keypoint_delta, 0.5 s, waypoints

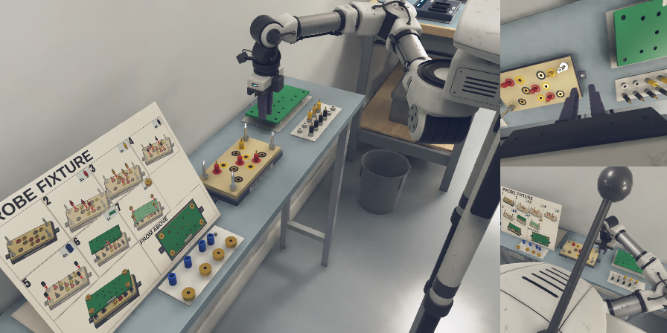R 34 602 1012, -1 100 0, 51 0 86, 20. Base. Camera 710, -1 61 79, 100 1 0

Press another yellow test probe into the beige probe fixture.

R620504607502500500502499500 B500500500
